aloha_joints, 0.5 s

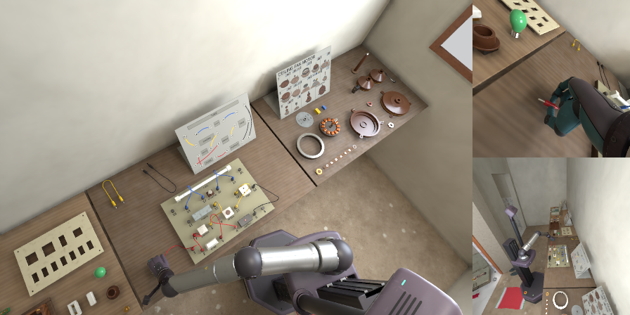R joints -76 77 12 51 -63 44 98, 242 687 10, -3 5 -100, 91 41 0, 0, tips 17 35 106, 19 56 108, 7 45 63, -10 43 56, -22 41 51. Torso joints 731. Base. Camera 162 458 1323, 35 -21 -91, -32 -94 9
[-1.334, 1.342, 0.208, 0.883, -1.095, 0.761, 1.711, 0.00, 0.017, 0.035, 0.106, 0.019, 0.056, 0.108, 0.007, 0.045, 0.063, -0.010, 0.043, 0.056, -0.022, 0.041, 0.051, 0.731, 0.000, 0.000, 0.000]

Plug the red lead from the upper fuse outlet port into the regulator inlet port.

[-1.339, 1.359, 0.204, 0.867, -1.095, 0.768, 1.708, 0.00, 0.019, 0.045, 0.102, 0.020, 0.048, 0.103, 0.007, 0.045, 0.063, -0.010, 0.043, 0.056, -0.021, 0.041, 0.051, 0.731, 0.000, 0.000, 0.000]
